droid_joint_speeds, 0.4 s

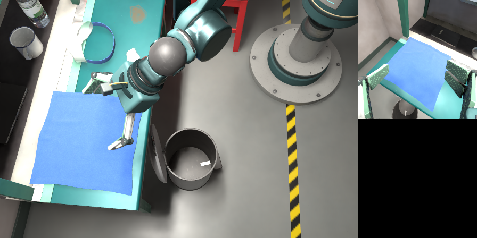R joints -1 45 131 -20 51 -156, 1155 -61 913, 63 -26 -73, -30 -95 7, 164. Torso joints 130. Camera 1170 317 1720, -21 -28 -94, -76 64 -2

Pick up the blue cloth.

[0.07, 0.34, 0.17, -0.06, -0.24, -0.08, 0.00, 0.000]
